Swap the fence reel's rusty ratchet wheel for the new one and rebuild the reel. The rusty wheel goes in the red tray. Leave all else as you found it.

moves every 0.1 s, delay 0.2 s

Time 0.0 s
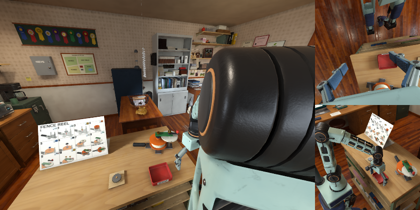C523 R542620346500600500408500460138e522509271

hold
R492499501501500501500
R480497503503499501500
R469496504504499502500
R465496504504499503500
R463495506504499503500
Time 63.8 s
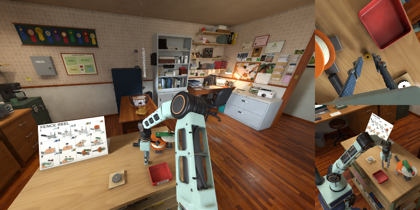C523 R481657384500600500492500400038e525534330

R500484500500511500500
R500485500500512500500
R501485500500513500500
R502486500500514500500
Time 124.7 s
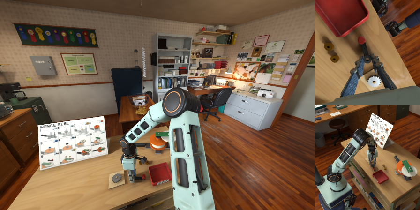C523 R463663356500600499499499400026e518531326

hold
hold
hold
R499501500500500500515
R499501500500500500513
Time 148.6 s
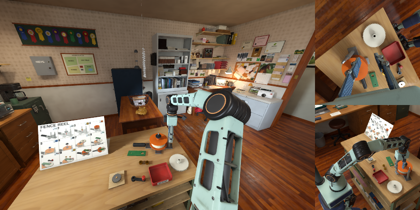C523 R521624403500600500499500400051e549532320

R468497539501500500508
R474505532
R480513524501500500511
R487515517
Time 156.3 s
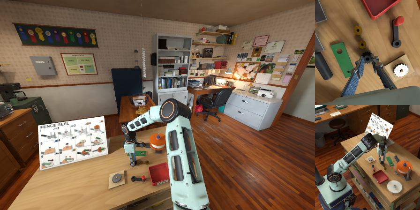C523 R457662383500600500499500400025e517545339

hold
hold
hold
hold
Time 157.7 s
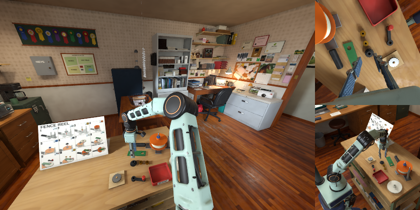C523 R461638387500600501499501400044e522536331

R526481525
R530488527
R534491531
R536493535
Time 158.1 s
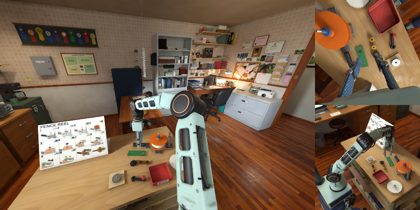C523 R471629396499600500499500400048e526536331

R537494538
R536496538
R534497536501500499503
R531499532
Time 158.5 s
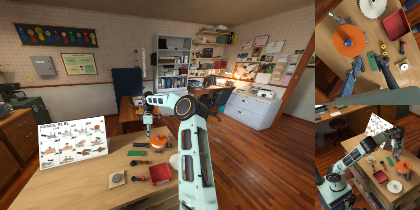C523 R486626411499600499499499400048e530541335

R524506524501500500497
R519513517e506517510
R513515510e506513507
R508513506e504507504
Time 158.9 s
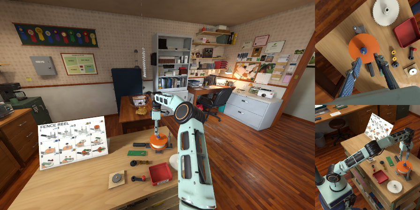C523 R499627423499600500499500400047e531549341

R504507503
hold
hold
hold
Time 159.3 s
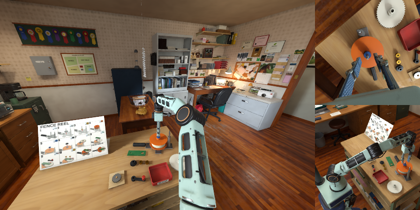C523 R502632426500600500499500400047e533553343

hold
R500503500
R499507500
R499511500
R499513500
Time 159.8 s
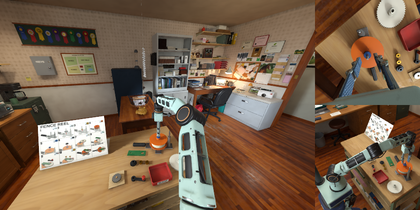C523 R502633426500600500499500400047e533553344

R500515500
R500514500
R500510500
R500505500
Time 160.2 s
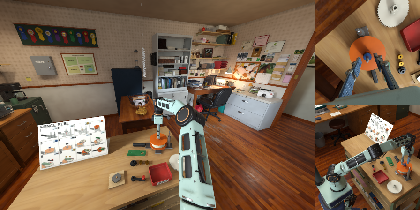C523 R502638426500600500499500400047e533555344

R500503500
hold
hold
hold
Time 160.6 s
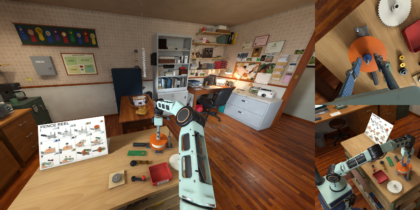C523 R502641426500600500499500400047e533556345

R500499500500500500471
hold
hold
hold
hold
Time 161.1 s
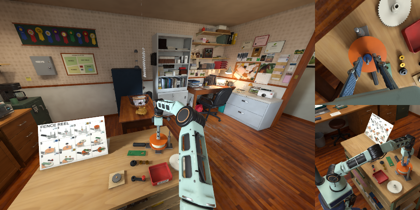C523 R502640426500600500499500400032e533556345

hold
hold
hold
R500498500
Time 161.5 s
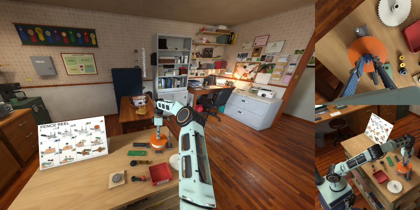C523 R502640426500600500499500400029e533556345

R500496500
R500495500
R500495500
R500496500
R500496500
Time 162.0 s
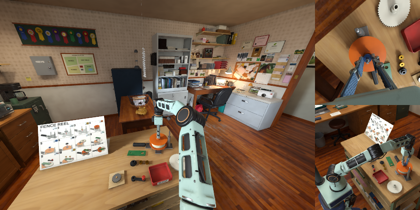C523 R502639426500600500499500400029e533555344

hold
hold
hold
R501496500
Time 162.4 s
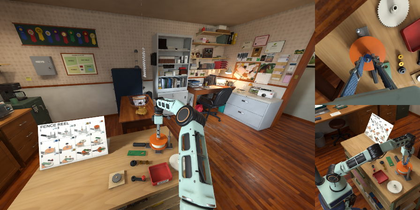C523 R502637426500600500499500400029e533555344

R501492500
R500487500
R500484500
R500481500
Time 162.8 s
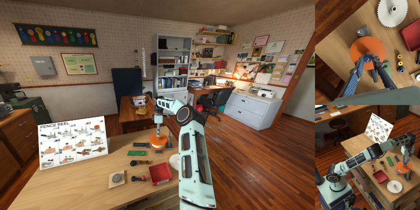C523 R502635426499600500499500400029e533554344

R500482500
R500487501
R500493500
R500497500
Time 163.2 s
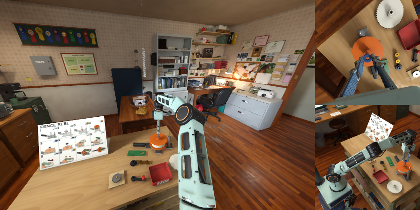C523 R502628426500600501499501400029e532552343

hold
hold
R492498494
R482496487
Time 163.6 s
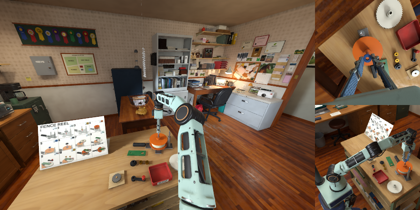C523 R502626426500600500499500400029e531552343

R470497478500500499500e496485491
R462500472
R457503470
R454505469
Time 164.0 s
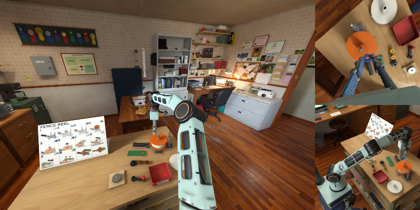C523 R492626419501600500499500400029e530548340

R454507470
R456508471
R460510472e488496497
R462512473
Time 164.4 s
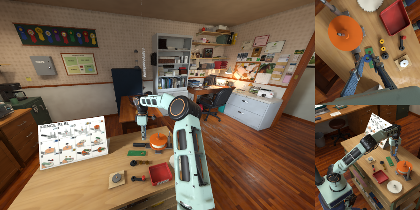C523 R471629404501600501499501400029e522540335

R464513475
R465515477
R467525479
R471536481
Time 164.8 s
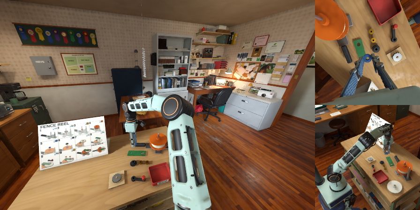C523 R457633394501600500499500400029e518540335

R478545486
R485548490500500501500
R493543495e495517512
R498533498e498515510
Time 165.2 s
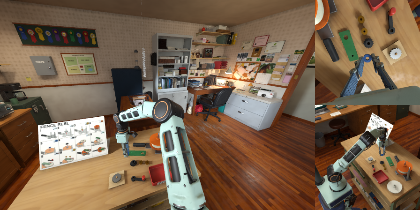C523 R445653387501600500499500400029e509546339

R500524499
R500517499
R499509500
R500502500
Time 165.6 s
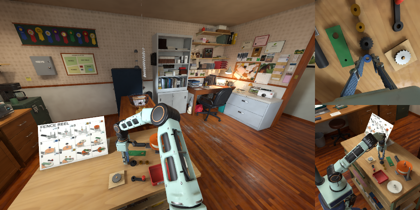C523 R444664386500600500499500400029e507551342

hold
hold
R500501500500500500518
hold
hold
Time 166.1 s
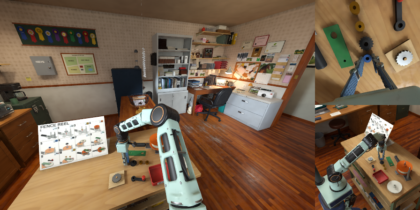C523 R444665386500600500499500400029e507551342

hold
hold
hold
hold
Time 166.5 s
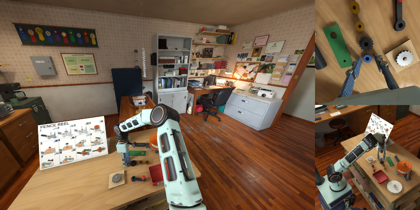C523 R444665386500600500499500400047e507551342

hold
R500490500
R500478500
R501466500
R503459502500500500505
R510455507
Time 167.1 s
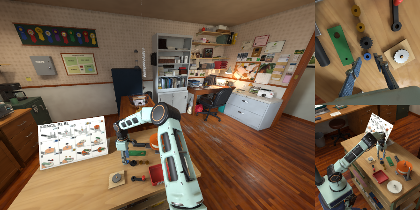C523 R444659386500600500499500400047e508549341

R519456512e516486491
R526461517
R529467520
R530476521
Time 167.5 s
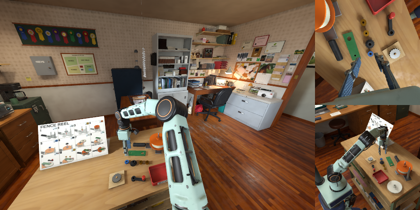C523 R451638391500600501499501400052e515540335

R532484522
R536490524
R540492527
R542493529
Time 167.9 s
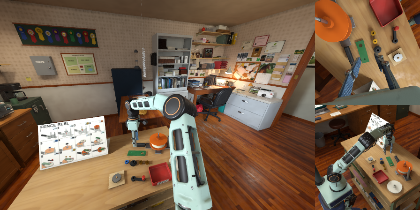C523 R463630399500600500499500400052e520539335

R543495530e517512509
R542496529
R541496528
R538497527
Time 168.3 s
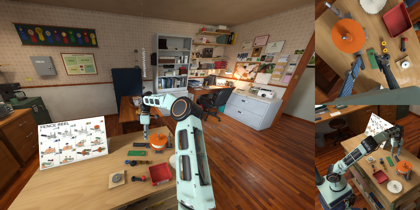C523 R482627411500600500499500400052e527543337

R533501524
R526508519
R519514513
R513517509
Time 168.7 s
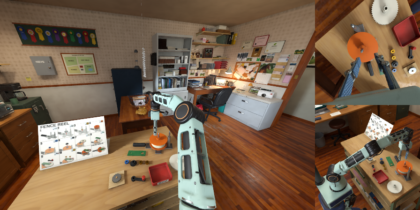C523 R497627422499600500499500400052e531549341

R508514506
R504508503
R501502501
hold
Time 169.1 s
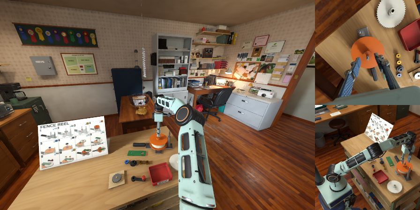C523 R502633426500600500499500400052e532554344

hold
hold
R500504500
R499508500
R499514500
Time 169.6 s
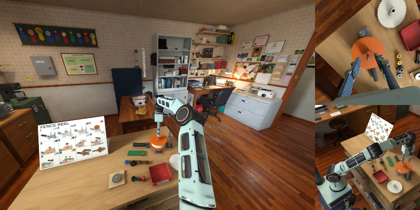C523 R502633426500600500499500400052e532554344

R499517499
R500519499
R500517500
R500513501
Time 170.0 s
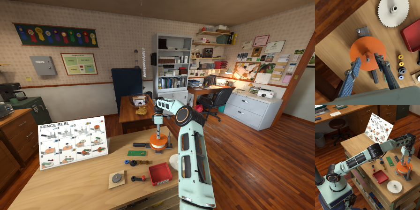C523 R502639426500600500499500400052e533555344

R499508500
hold
hold
hold
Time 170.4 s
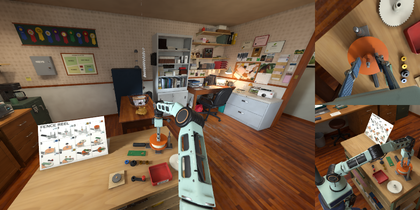C523 R502644426500600500499500400052e533557345

R500500499500500500495
Re504501500
R500500499
hold
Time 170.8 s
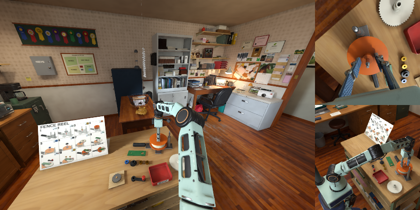C523 R502645426500600500499500400047e533557345

hold
hold
R500499500500500500475
hold
hold
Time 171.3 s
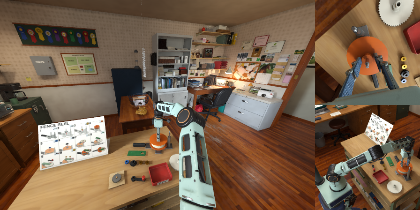C523 R502645425500600500499500400047e534557345

hold
hold
hold
hold
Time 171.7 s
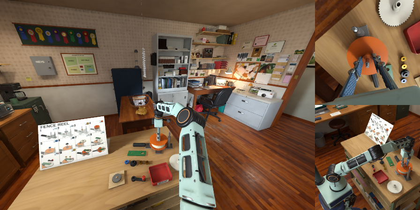C523 R502644425500600500499500400035e534557345

hold
R500498500
R500495499
R500493499
R500492499
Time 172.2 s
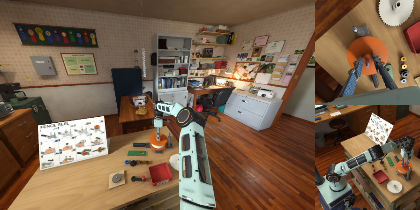C523 R502644425500600500499500400035e534557345

R500492499
R500491499
R500491499
R500492499
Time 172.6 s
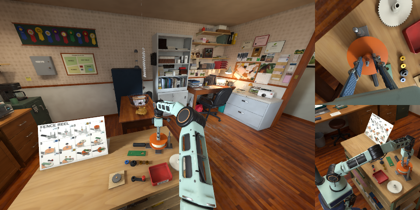C523 R502642425500600500499500400035e534556344

hold
hold
hold
R500493499
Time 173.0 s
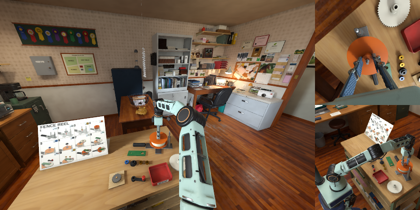C523 R502640425500600500499500400035e534555344

R500488499
R500486499
R500487499
R501487498
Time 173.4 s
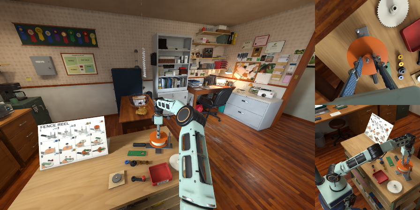C523 R502637425500600500499500400035e533555344

R501487498
R501486499
R501486499
R501486500
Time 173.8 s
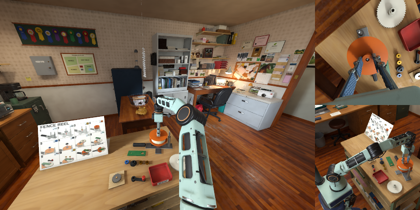C523 R502633425500600501499501400035e533553343

R501487500
hold
R501495500
hold
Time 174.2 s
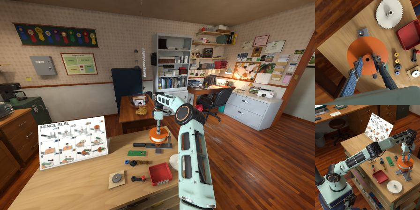C523 R502628425500600500499500400035e532552343

hold
hold
hold
R500494499
R501489499
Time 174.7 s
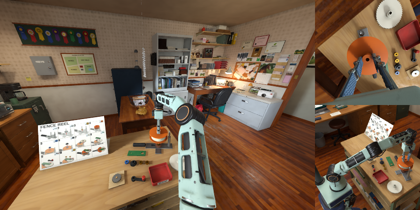C523 R502627425500600500499500400035e532552343

R501483499
R501480499
R501478499
R500479499
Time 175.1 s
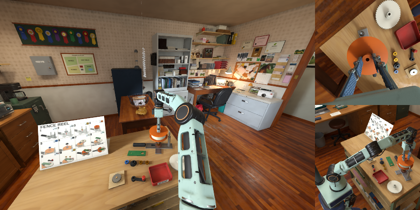C523 R502622425500600500499500400035e532551342

R499482500
R499486501
R500489500
R500492499
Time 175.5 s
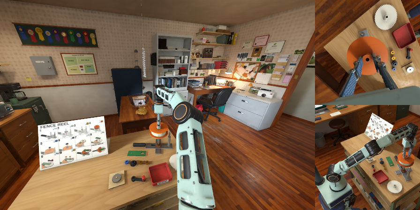C523 R502614425500600500499500400035e529549341

hold
hold
hold
R491497496
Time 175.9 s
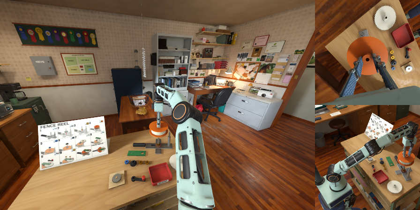C523 R502612425500600500499500400035e528549341

R480496492
R467495487e492494496
R460496482
R457498479
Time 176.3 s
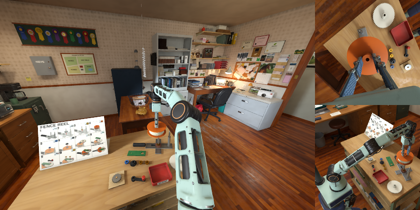C523 R497611423500600500499500400035e527548341

R455499478
R455500478
R457501479
R458502479
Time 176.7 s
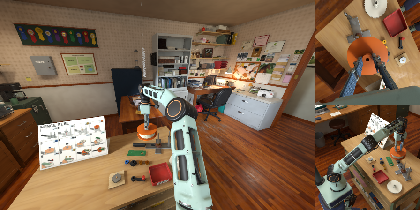C523 R478611414500600500499500400035e522544338

R457503479
R457504478
R458505478e483501499
R458506478
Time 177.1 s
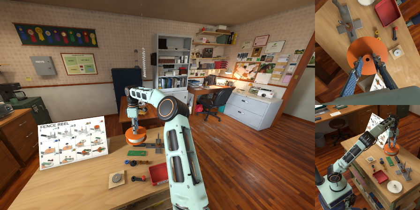C523 R457613404500600500499500400035e512541335

R459507481
R460508482
R462510483
R463512483
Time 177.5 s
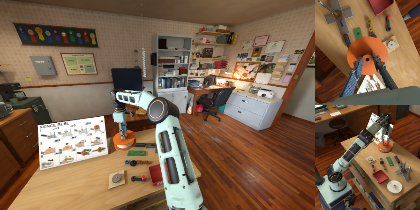C523 R441616396500600500499500400035e505542335

R464515483
R465523483
R467531484
R476537488e487517507
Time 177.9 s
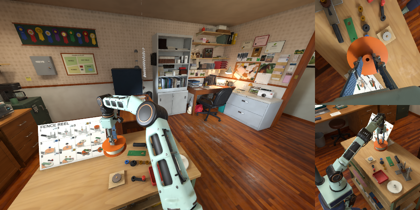C523 R425623389500600500499500400035e495546335

R487538494e493517508
R496536498e497513507
R499530500
R500522500
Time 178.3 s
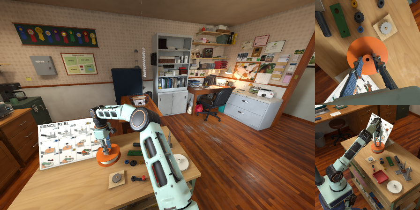C523 R416639384500600500499500400035e489552337

R501515499
R501506499
hold
R500498500
